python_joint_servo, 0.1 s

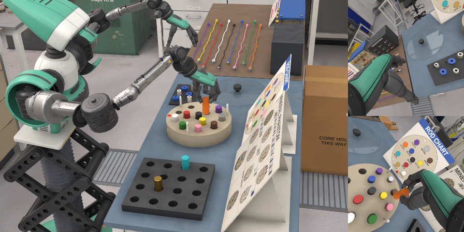R joints 104 25 -78 83 72 -75 36, 602 -8 168, -1 0 -100, 92 39 -1, 17, tips 15 32 124, 24 64 125, 5 64 125, -10 43 56, -22 42 51. L joints 100 100 -68 116 85 -78 25, 430 445 182, 0 0 -100, -99 -13 0, 96, tips 15 12 123, 21 -106 124, 4 -106 125, -13 -107 122, -28 -104 102. Torso joints 231. Base. Camera 849 -1539 1039, -20 83 -52, 98 20 -5
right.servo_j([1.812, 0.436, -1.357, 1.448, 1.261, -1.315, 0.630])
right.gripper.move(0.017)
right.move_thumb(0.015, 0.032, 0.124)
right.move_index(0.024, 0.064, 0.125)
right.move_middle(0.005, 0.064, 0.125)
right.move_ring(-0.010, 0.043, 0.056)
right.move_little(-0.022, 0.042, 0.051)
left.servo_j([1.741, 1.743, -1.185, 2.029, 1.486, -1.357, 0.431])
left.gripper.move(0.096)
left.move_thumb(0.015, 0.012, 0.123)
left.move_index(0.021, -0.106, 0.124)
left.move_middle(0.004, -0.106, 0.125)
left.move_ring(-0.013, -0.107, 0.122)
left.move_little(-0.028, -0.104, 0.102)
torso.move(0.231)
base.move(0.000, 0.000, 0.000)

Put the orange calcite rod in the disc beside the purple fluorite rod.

right.servo_j([1.832, 0.293, -1.381, 1.365, 1.262, -1.297, 0.646])
right.gripper.move(0.002)
right.move_thumb(0.017, 0.048, 0.119)
right.move_index(0.022, 0.055, 0.122)
right.move_middle(0.005, 0.056, 0.122)
left.servo_j([1.741, 1.743, -1.185, 2.028, 1.487, -1.357, 0.430])
